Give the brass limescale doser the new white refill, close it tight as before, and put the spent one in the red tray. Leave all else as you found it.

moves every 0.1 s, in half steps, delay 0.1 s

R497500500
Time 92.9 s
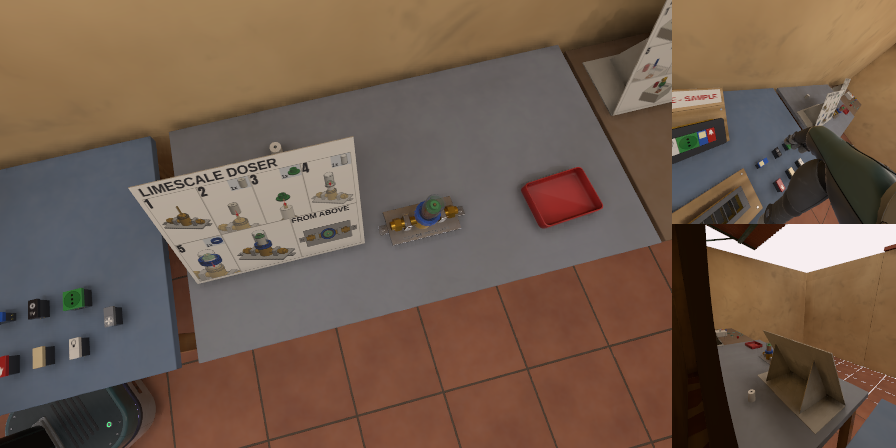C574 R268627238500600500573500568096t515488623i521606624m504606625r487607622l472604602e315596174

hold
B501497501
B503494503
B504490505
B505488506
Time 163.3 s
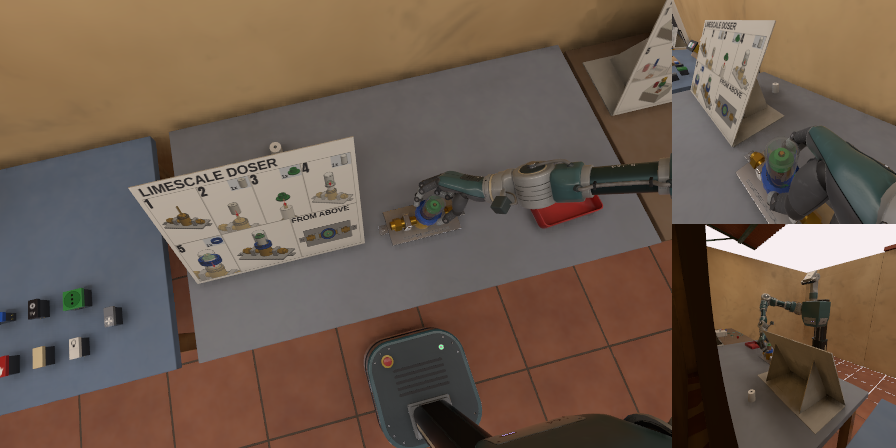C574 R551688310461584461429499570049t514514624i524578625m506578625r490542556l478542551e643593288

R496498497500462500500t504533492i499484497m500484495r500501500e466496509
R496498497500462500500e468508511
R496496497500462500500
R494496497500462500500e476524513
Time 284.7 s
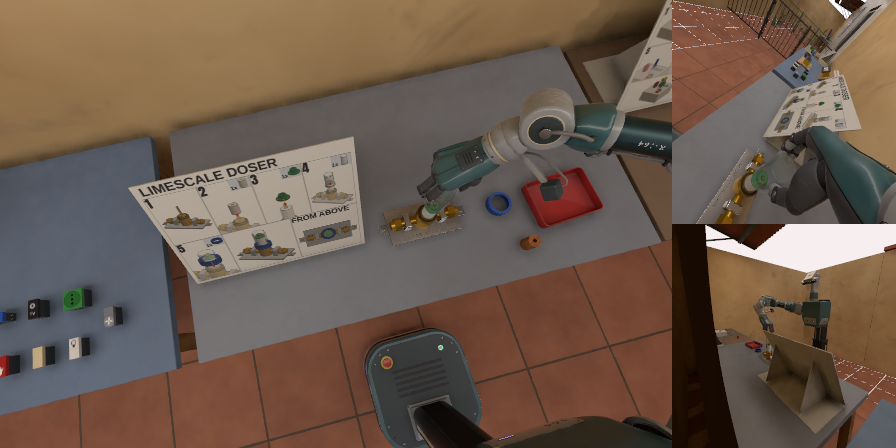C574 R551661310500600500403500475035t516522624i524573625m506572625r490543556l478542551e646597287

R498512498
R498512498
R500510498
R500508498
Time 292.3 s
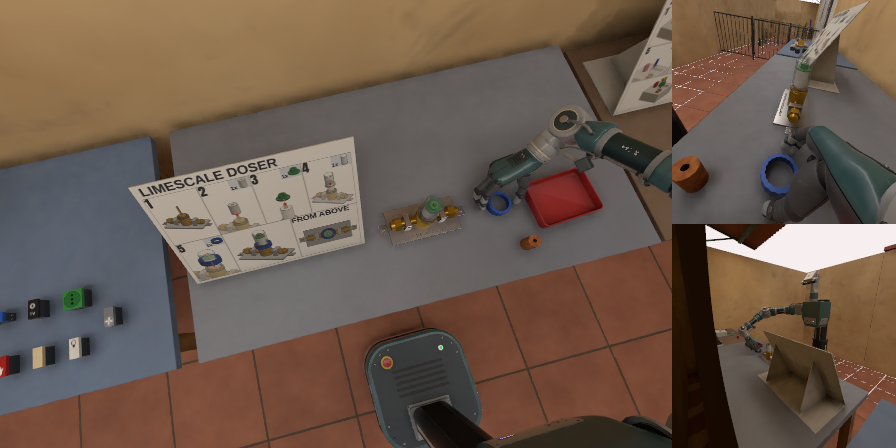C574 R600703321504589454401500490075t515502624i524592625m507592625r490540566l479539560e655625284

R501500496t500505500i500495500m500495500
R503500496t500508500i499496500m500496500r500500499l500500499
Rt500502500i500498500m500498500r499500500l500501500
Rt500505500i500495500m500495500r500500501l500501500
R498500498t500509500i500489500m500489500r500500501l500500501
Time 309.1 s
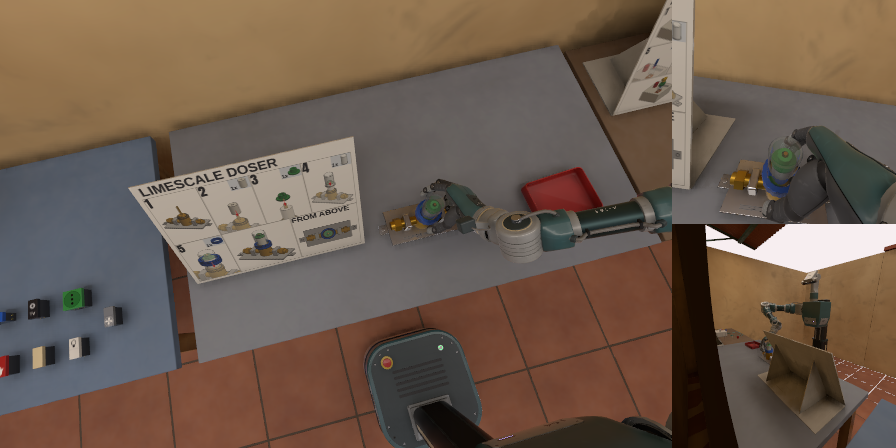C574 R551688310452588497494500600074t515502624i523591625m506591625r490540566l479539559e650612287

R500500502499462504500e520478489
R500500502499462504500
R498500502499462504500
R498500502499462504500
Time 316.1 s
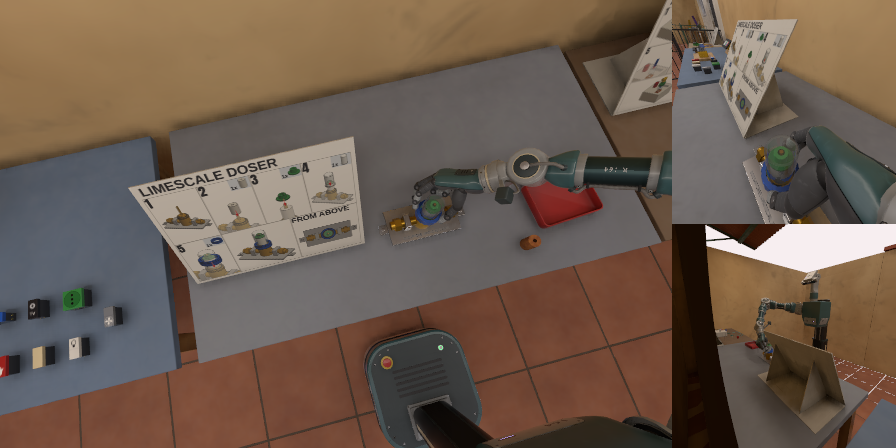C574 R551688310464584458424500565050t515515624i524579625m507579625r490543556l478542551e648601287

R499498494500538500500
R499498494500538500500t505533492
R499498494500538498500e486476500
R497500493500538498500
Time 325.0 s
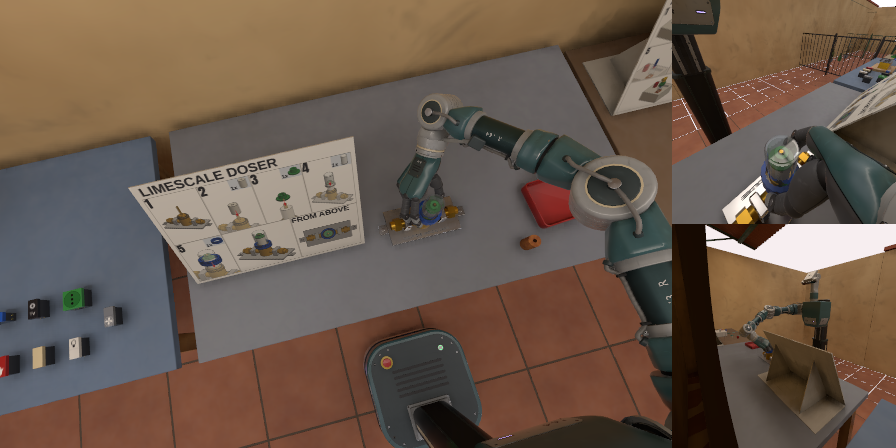C574 R550688310536584459426500433062t515510625i524587625m506586625r490540565l479539559e600621293

Rt500501499i500496500m500497500
Rt500498500i500492500m500493500
Ri500488500m500488500
Ri500488500m500492500
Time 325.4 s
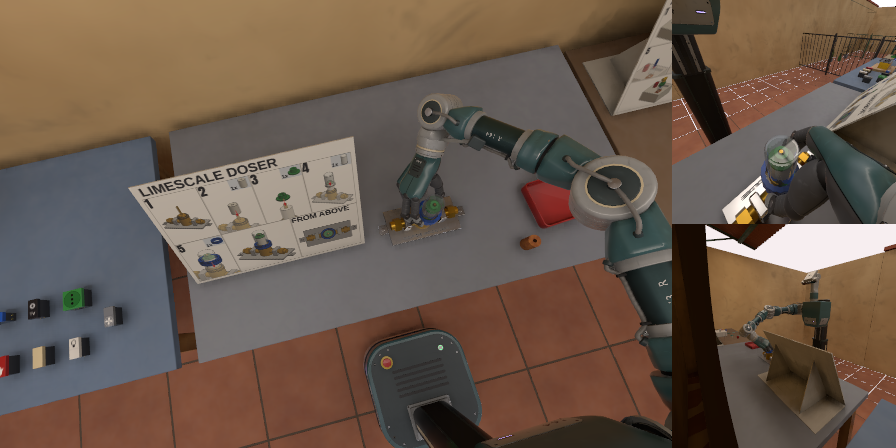C574 R550688310536584459426499433055t515510624i524579626m506580626r490540566l479539560e600621293

Rt500506500i500499500m500499500
Rt501519498i499496499m500495498r500500497l500500498
Rt502531494i498490497m500489496
Rt502531493i498485497m499485495r500500497l501500497
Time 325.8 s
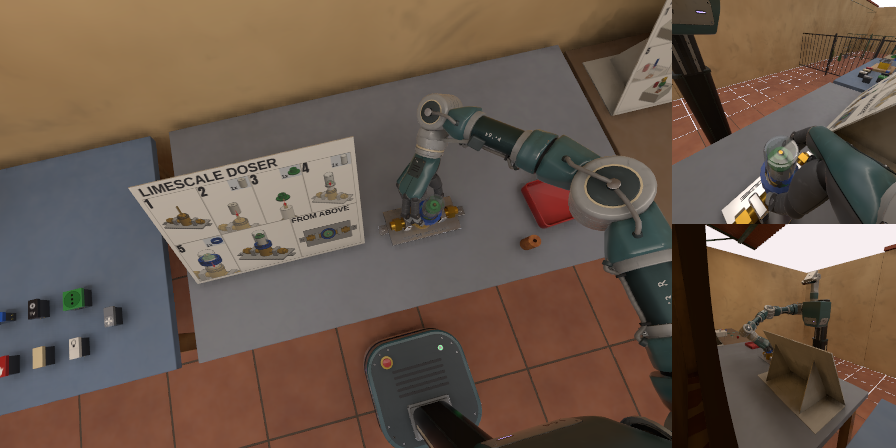C574 R550688310536584459425500433051t515513624i524579625m506580625r490540564l478539559e600621293

Rt502531493i498481497m499481495r500500497
R499498496500508500500r500500497l501501498
R500498498500518500500r500500497l500500498
R502498500500528500500t503532493m500483496r500500497l500500498
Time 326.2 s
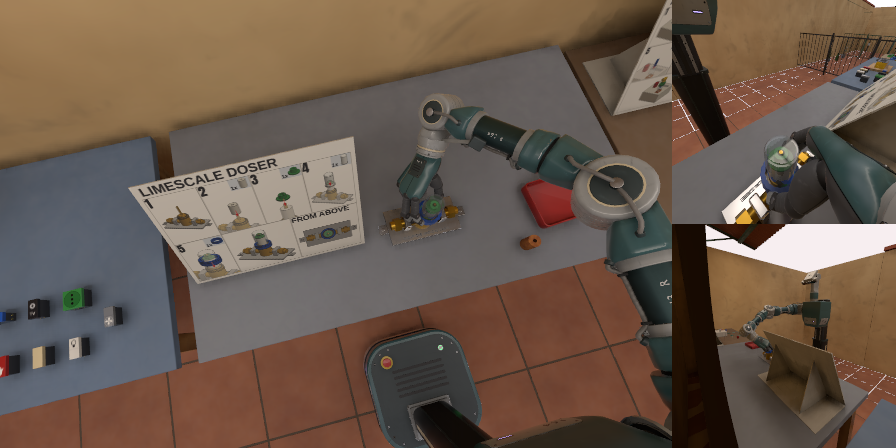C574 R550688310535584458423500436050t515513624i523578625m505578625r490540561l479540556e601621294

R504500501500534500500
R504500501502538500500t503532492r500501497l500501498
R504500501500540500500
R504500501500540500500
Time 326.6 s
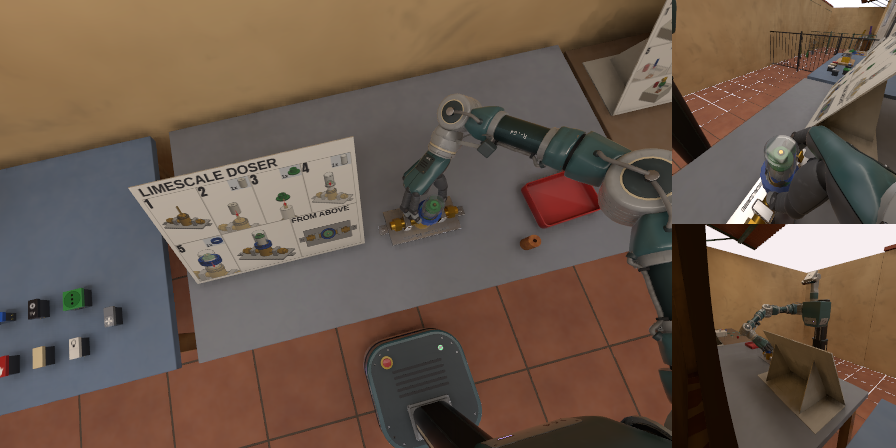C574 R550688310522584450408500460050t514514624i523578626m506579625r490541557l478541553e615619295

R504500499500538500500m500483495r500501499l500501498
R504500499500538500500
R504500499500540500500
R504500499500540500500r499501499
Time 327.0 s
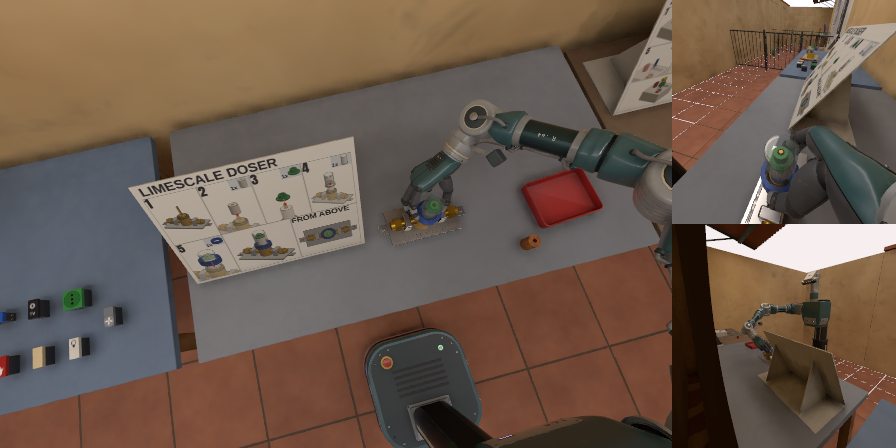C574 R551688311509584446401499483050t514514624i523578626m506579625r490542556l478542551e624617294

R505500497500540498500
R505500497500538498500
R505500497500538500500
R505500497500540500500
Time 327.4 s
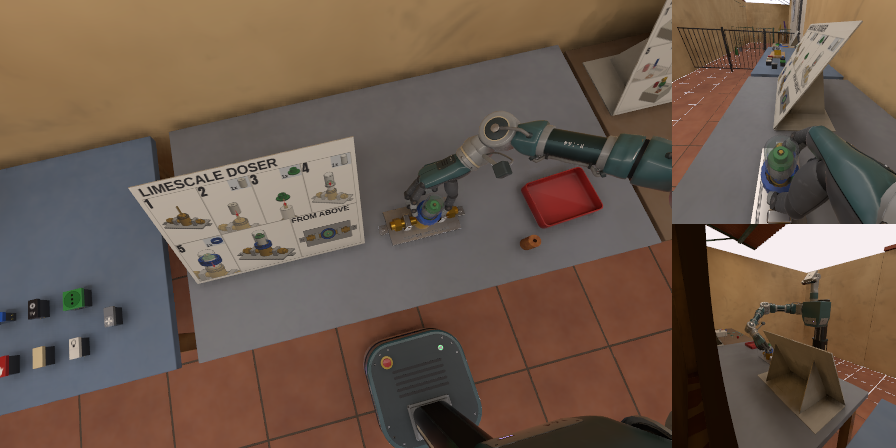C574 R551689311492584446401500514050t514514624i523578626m506579625r490543556l478542551e637613292

R503500496500540500500
R503500494500540500500
R503500494500538500500
R503500494500538500500
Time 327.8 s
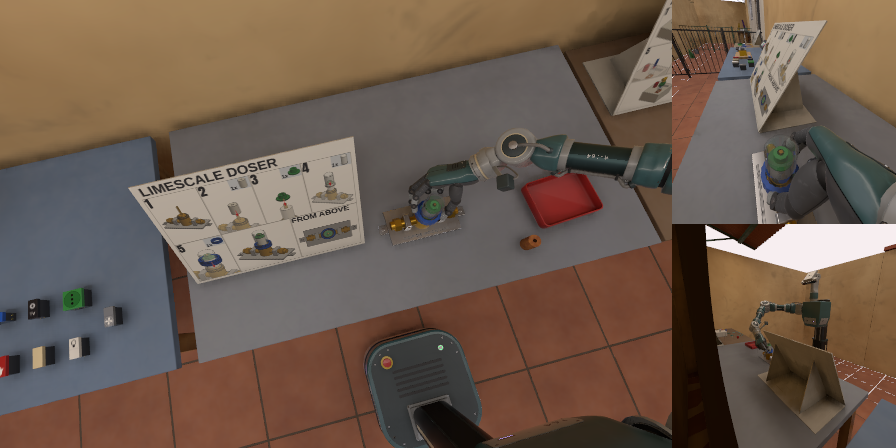C574 R551689311477583450409500541050t514514624i523578626m506579625r490543556l478542551e646609289

R503500494500538498500
R503500494500538498500
R501502494500538500500
R501500492500538500500
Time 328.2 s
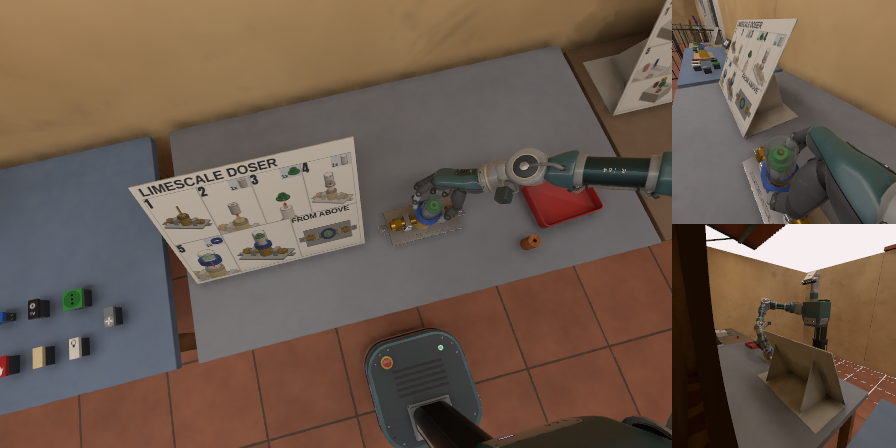C574 R551689310464584458424500565050t514514624i523578626m506579625r490543556l478542551e649603287

R501500492500538500500
R501500492500538498500
R501500492500538498500e484468500
R499500492500538500500
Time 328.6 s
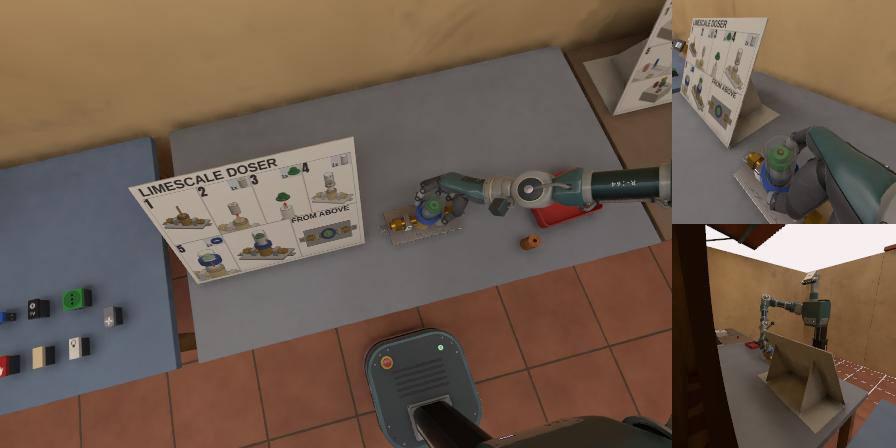C574 R551689310455584468442500581050t514514624i523578626m506579625r490543556l478542551e647596286

R501500492500538500500
R499500492500538500500e491498503
R499500492500538498500e497508504
R499500492500538498500e503520505
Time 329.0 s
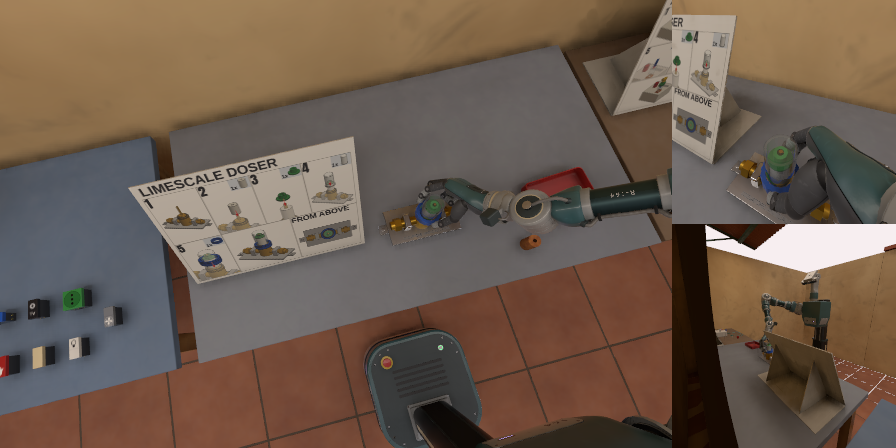C574 R552689310448583482467499594050t514514624i523578626m506579625r490543556l478542551e645594286

R499500492498538500500e499528506
R499500492498538500500e503534507
R497500491500538500500e501544508
R497500491500538500500e496546510
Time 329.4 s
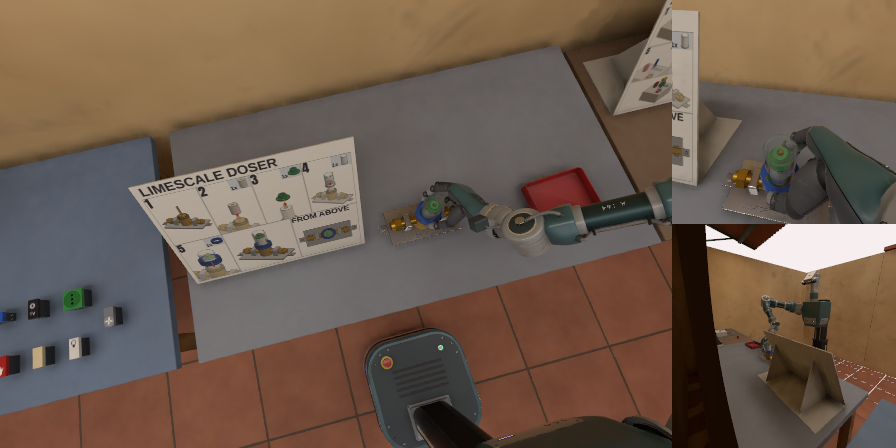C574 R552689310445584497494500600050t514514624i523578626m506579625r490543556l478542551e645599287

R497500491500538500500e490546511
R497500491500538500500e482546511
R495500491500538500500e480550511
R495500491500538500500e476552512
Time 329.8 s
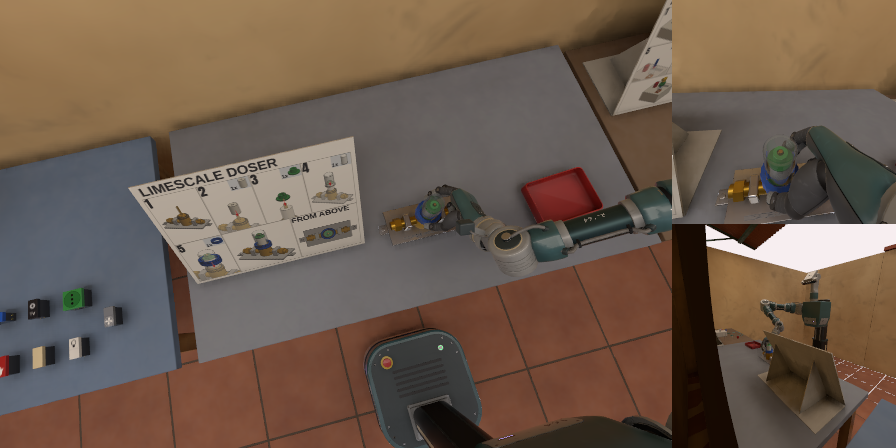C574 R552689310447584514525500597050t514514624i523578626m506579625r490543556l478542551e642611290

R495500491498538500500e472550510
R495500493498538500500e469554507
R495500493500536500500e471554506
R495500493500530500500e473544504
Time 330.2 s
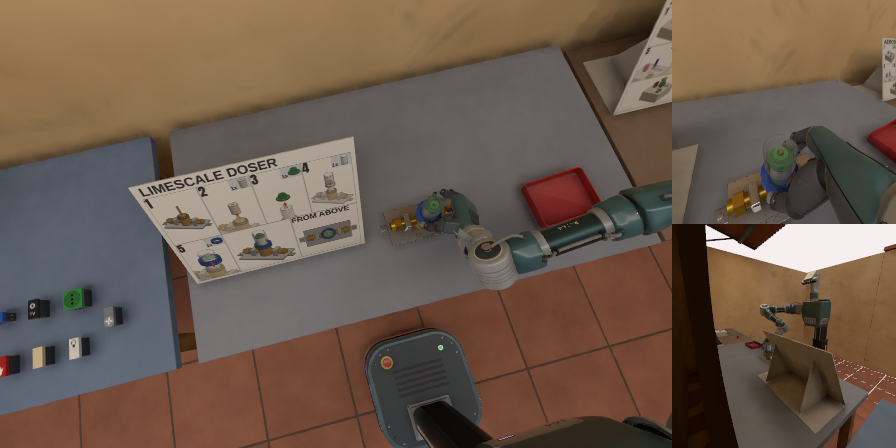C574 R552689310452584526548500588050t514514624i524578626m506579625r490543556l478542551e638619292

R495500493500522500500
R497500495
hold
hold
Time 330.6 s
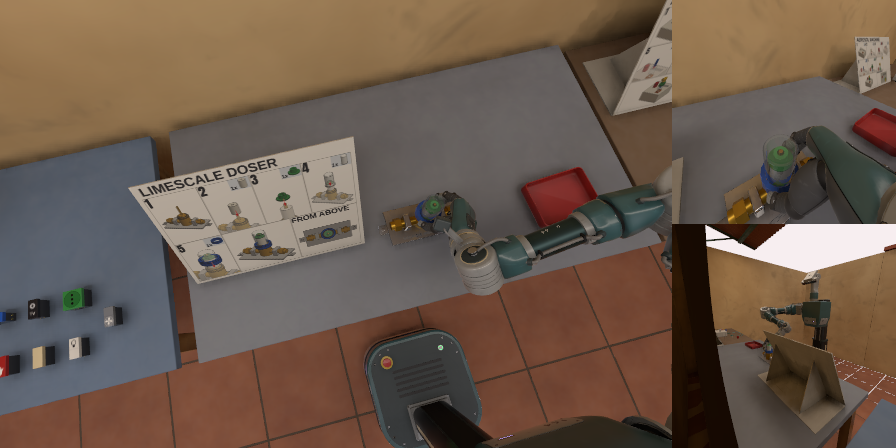C574 R552689309456584532559500581051t515513624i524579626m506579626r490543556l478542551e633625292

Rt503523496i499487498m500488497
Rt501507500i500496500m500496500
Rt500499500i500501500m500501500
Rt500499500i500501500m500501500
Rt500499500i499502500m500502500
Rt500498500i499502500m500502500
Rt500494500i499505500m500505500r500499502l500499501
Rt500490499i500510499m500512499r500499504l500499504
Rt500493500i500508500m500509500l500499503
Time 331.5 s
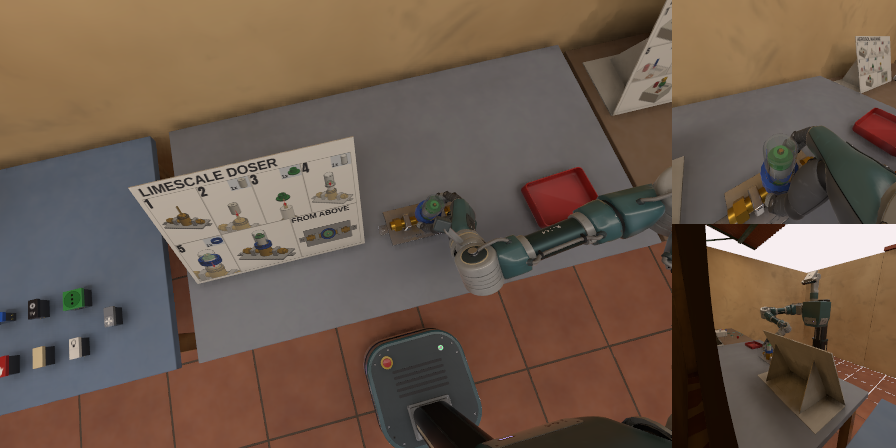C574 R552689309456584532558500581062t515508624i523585626m506585626r490542557l478541551e633625292

Rm500503500r500499506l501499505
Re509510497
R498498500500492500500r500499505l500500503
R500500500500482500500r500500502l500500502e532508491
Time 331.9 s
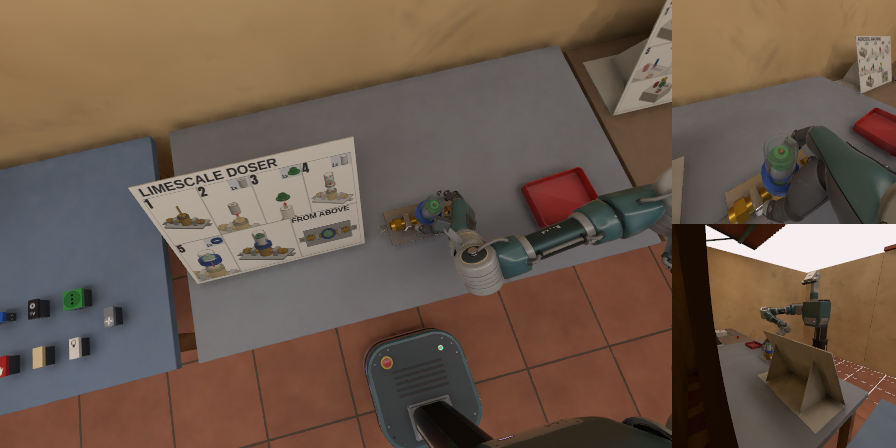C574 R551689309455584531558500581074t515502624i523591626m506591626r490540563l478540557e634626292

R500500500500472500500r500500502e545506487
R502500498500466500500
R502498500502462500500l501500501
R502498500502462500500
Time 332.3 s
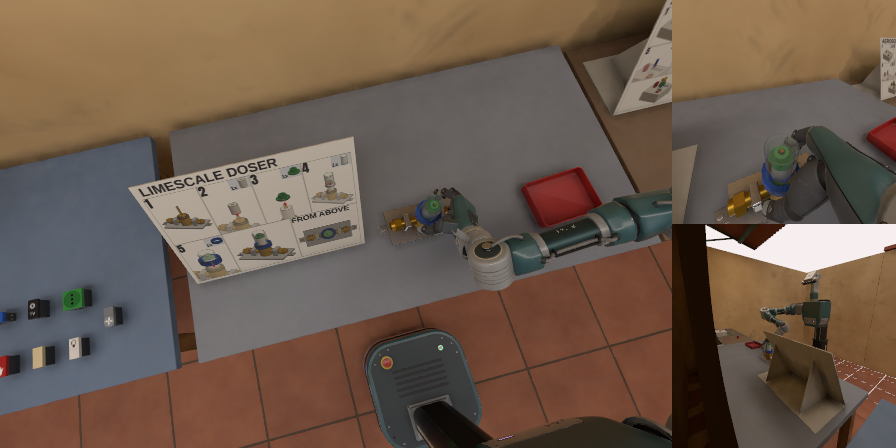C574 R552689309451584523543500590074t515502624i523591626m506591626r490540566l478540559e641626290

R500498500500462500500
R498498500500462500500
R498498502500462500500l500499500e541476484
R500500502500462500500
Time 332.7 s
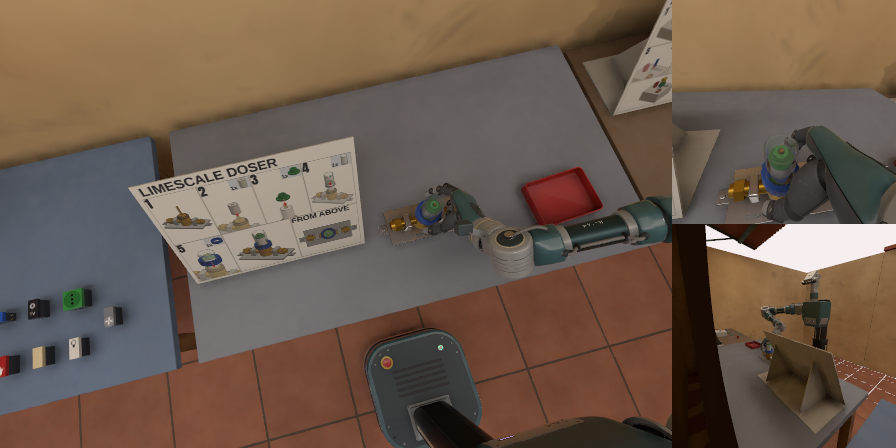C574 R551689309446584507513500599074t515502624i523591626m506591626r490540566l479540559e653622286

R500500502500462500500
R500500502500462500500
R500498502500462502500e515468492
R500500502500462500500
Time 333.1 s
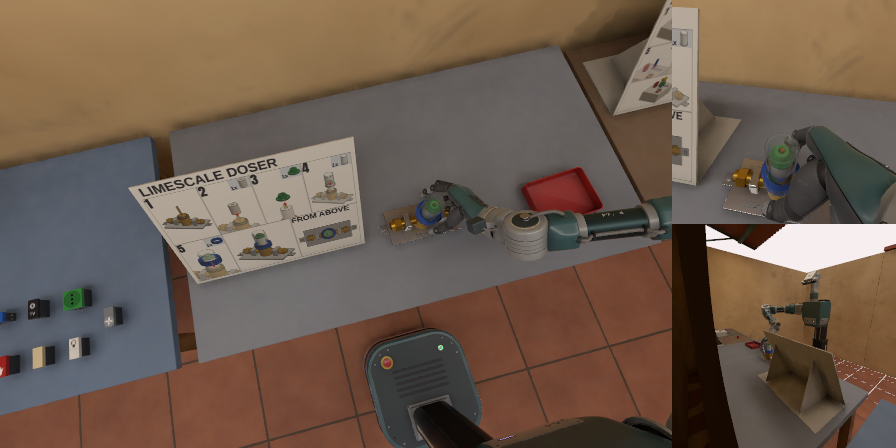C574 R552689310446584492485500599074t515502624i523591626m506591626r490540566l479539559e658617283

R498498502500462500500
R496498501500462500500
R496500501500462500500
R496500501500462500500
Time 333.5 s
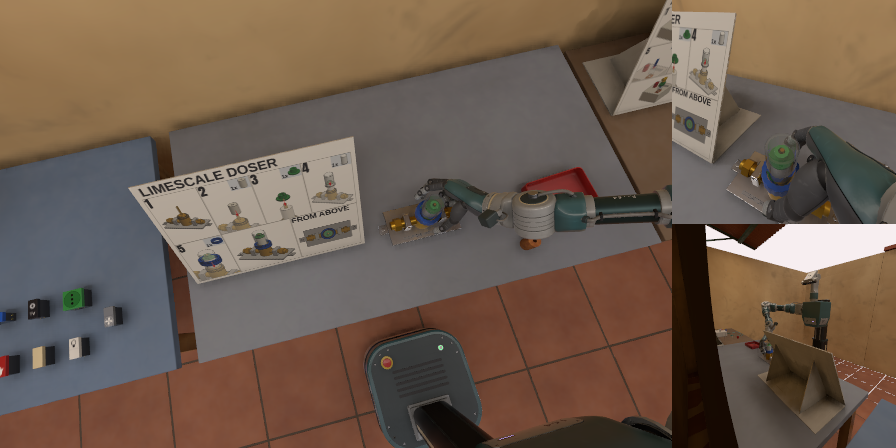C574 R552689310450584477458500591074t515502624i523591626m506591626r490540566l479539559e656608284

R496498501500462500500
R496496501500462500500
R496496501500462500500e437448514
R496498499500462500500e456476511
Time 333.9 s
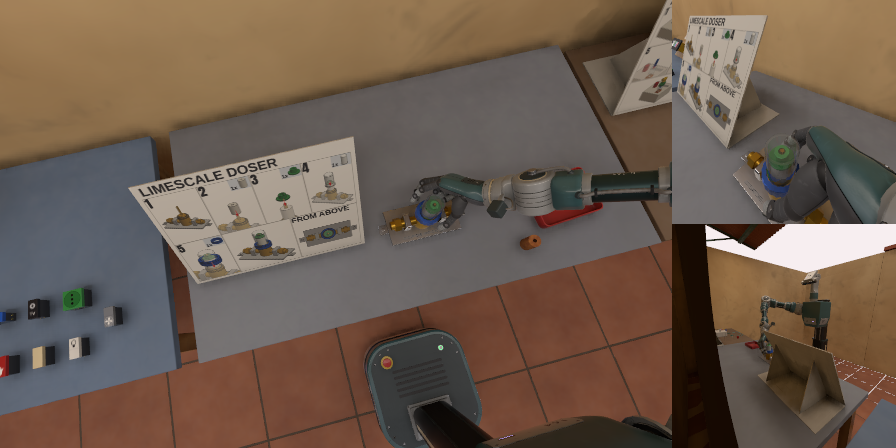C574 R551689310457584466438500578074t515502624i523591626m506591626r490540566l479539559e647597286

R498502498500462500500
R498500500500462500500e468504511
R498498500500462498500e470510511
R496498499500462498500
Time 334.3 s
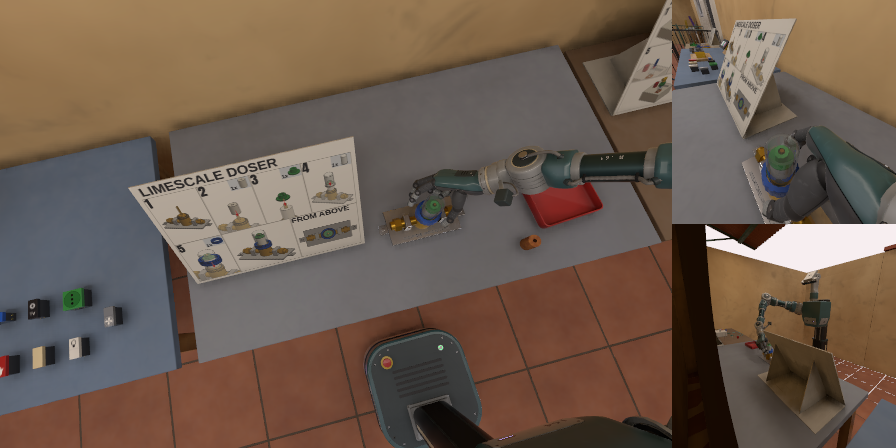C574 R551689310468584456419499558074t515502624i523591626m506591626r490540566l479539559e638594289

R494498499500462500500e476526512
R492498499500462500500e480536513
R496500499500462500500e476534512
R496498497500462500500e474534512
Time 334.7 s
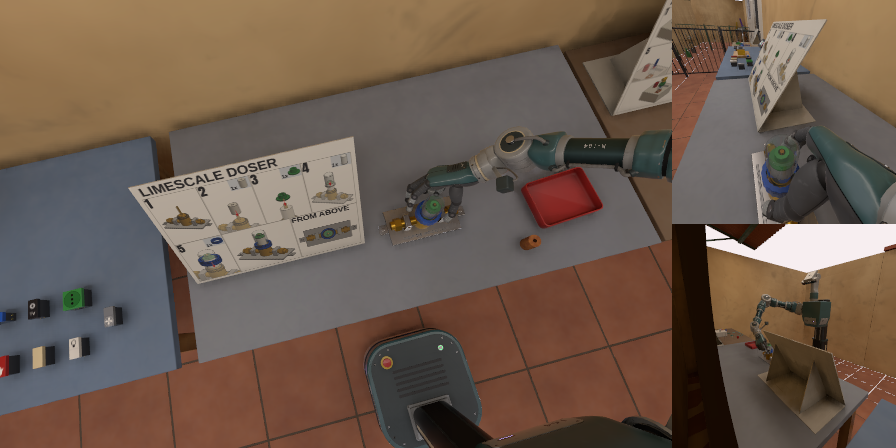C574 R551689310484584448405500530074t515502624i523591626m506591626r490540566l479539559e632599292

R494498497500462500500e472538512
R494500497500462500500e470538510
R494500499500462500500e466540509
R494498499500462500500e464542509
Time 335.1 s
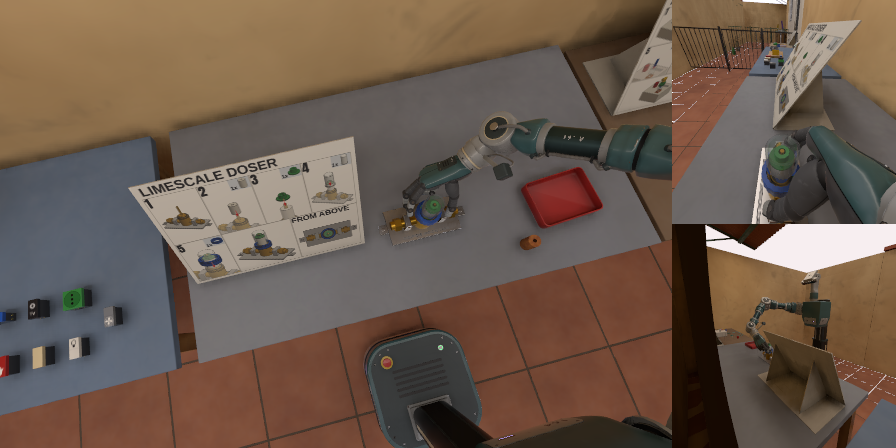C574 R551689310499584446400500502074t515502624i523591626m506591626r490540566l479539559e626606294

R494500497500462500500
R494500497500462500500e455538505
R495500495500462500500
R495500495500462500500
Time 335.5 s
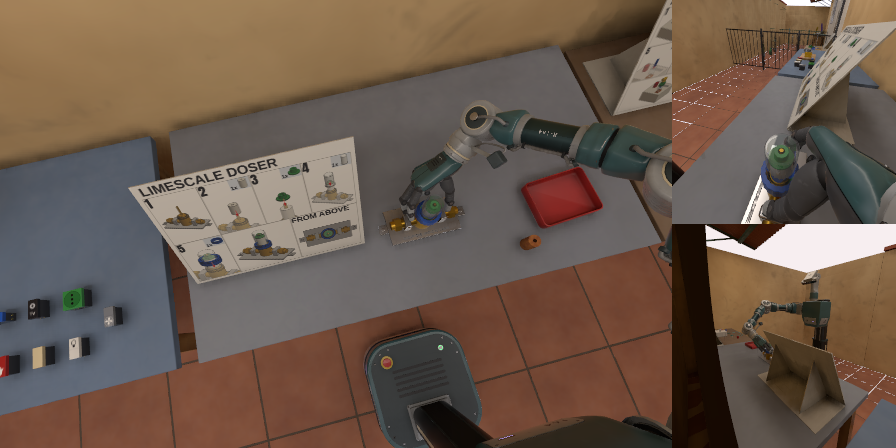C574 R551689311512584447402500478074t515502624i523591626m506591626r490540566l479539559e620612295

R495500495500462500500
R493498495500462500500e442530497
R495498495500462498500e444536495
R497498495500464498500
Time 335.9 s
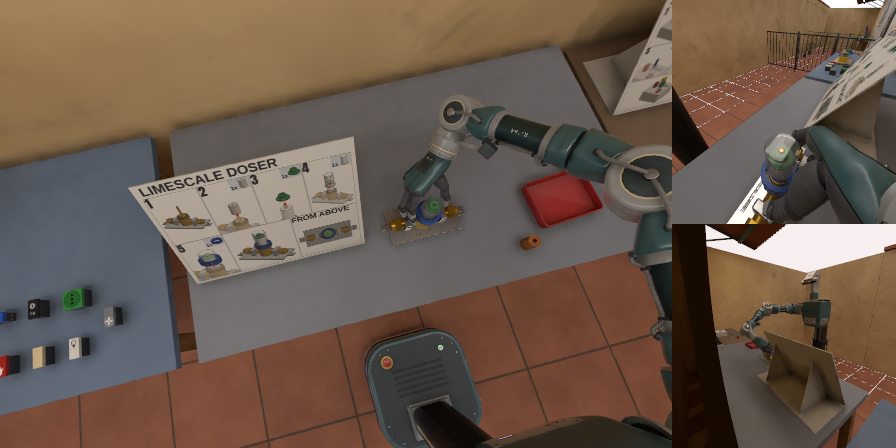C574 R550689310526584452412499452074t515502624i523591626m506591626r490540566l479539559e609617295

R497500495500470500500
R497498495500478500500
hold
hold
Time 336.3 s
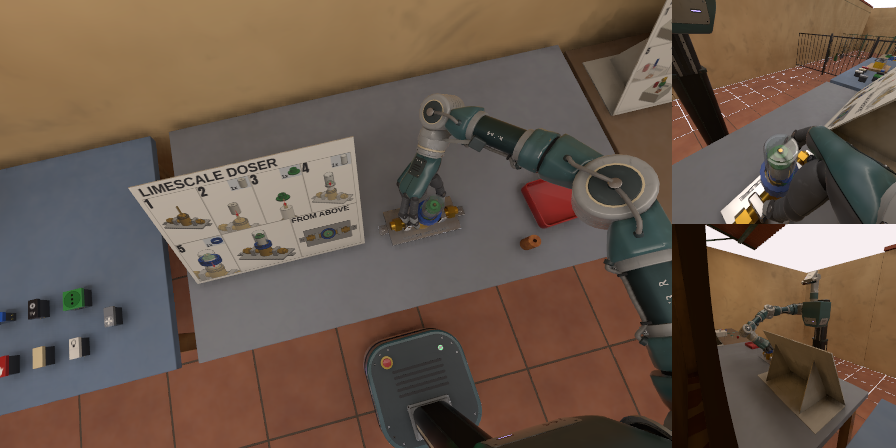C574 R550689310536584459425499434074t515502624i523591626m506591626r490540566l479539559e600621293

hold
hold
Rt500503500i500499500m500497500
Rt500505500i500497500m500496500
Rt500504500
